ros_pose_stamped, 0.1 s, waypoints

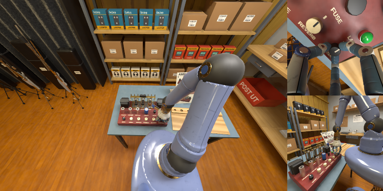R 333 9 74, 1 2 -100, 41 -91 -1, 18, tips 0 -18 146, 15 8 146, -14 8 146. Base. Head 0 52. Camera 15 151 794, 61 0 -79, 0 -100 0
pose: {position: {x: 0.3335, y: 0.0093, z: 0.0743}, orientation: {x: -0.977, y: -0.211, z: -0.008, w: 0.007}}
gripper: {position: 0.0180}
thumb: {thumb_x: 0.0000, thumb_y: -0.0176, thumb_z: 0.1462}
index: {index_x: 0.0154, index_y: 0.0082, index_z: 0.1457}
middle: {middle_x: -0.0139, middle_y: 0.0079, middle_z: 0.1459}
base: {forward: 0.0000, left: 0.0000, turn_left: 0.000}
head: {pan: 0.001, tilt: 0.909}

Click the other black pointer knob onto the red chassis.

pose: {position: {x: 0.3333, y: 0.0094, z: 0.0744}, orientation: {x: -0.977, y: -0.211, z: -0.008, w: 0.007}}
gripper: {position: 0.0035}
thumb: {thumb_x: 0.0000, thumb_y: -0.0148, thumb_z: 0.1449}
index: {index_x: 0.0134, index_y: 0.0065, index_z: 0.1452}
middle: {middle_x: -0.0123, middle_y: 0.0066, middle_z: 0.1455}
base: {forward: 0.0005, left: 0.0005, turn_left: 0.000}
head: {pan: -0.005, tilt: 0.910}
